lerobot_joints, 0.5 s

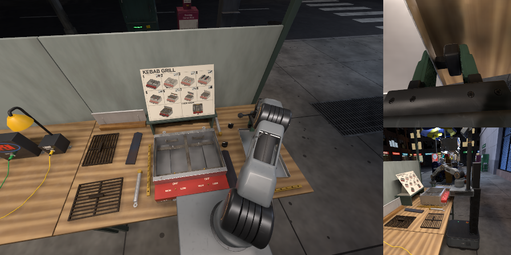R joints 33 65 61 0 53 64, 557 -325 86, 1 0 -100, 99 -12 1, 38. Torso joints 579. Base. Head -8 50. Camera 16 155 802, 64 -9 -77, -14 -99 0
{"j1.pos": 33.2, "j2.pos": 64.9, "j3.pos": 61.3, "j4.pos": 0.4, "j5.pos": 53.1, "j6.pos": 63.6, "grip.pos": 40, "t1.pos": 578.9, "forward.pos": 0.0, "left.pos": 0.0, "turn_left.pos": 0.0, "pan.pos": -8.2, "tilt.pos": 50.1}

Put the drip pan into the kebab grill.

{"j1.pos": 33.4, "j2.pos": 61.6, "j3.pos": 63.3, "j4.pos": -0.1, "j5.pos": 55.3, "j6.pos": 63.8, "grip.pos": 0, "t1.pos": 579.0, "forward.pos": 0.0, "left.pos": 0.0, "turn_left.pos": 0.0, "pan.pos": -8.2, "tilt.pos": 50.1}
